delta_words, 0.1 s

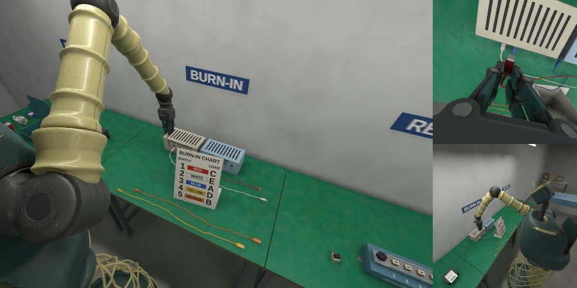R -248 706 931, 0 100 -1, 90 0 -43, 15. Base. Camera 945, 3 65 76, 100 -5 0

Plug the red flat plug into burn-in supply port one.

R left 26 down 47 away 3 ccw 1 close 15 B500500500
